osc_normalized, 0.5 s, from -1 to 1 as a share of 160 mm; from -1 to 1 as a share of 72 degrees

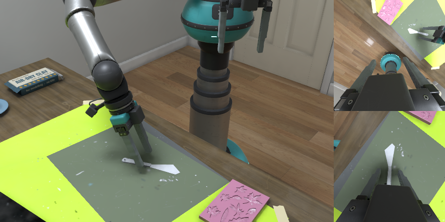R 463 -244 30, 14 33 -93, 94 -34 2, 50. L 401 -12 297, 0 0 -100, 0 -100 0, 80. Camera 1197 -212 643, -84 3 -55, 4 100 0

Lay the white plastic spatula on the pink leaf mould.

[0.004, 0.009, -0.047, -0.005, 0.003, 0.027, 0.12, 0.000, 0.000, 0.000, 0.000, 0.000, 0.000, -1.00]
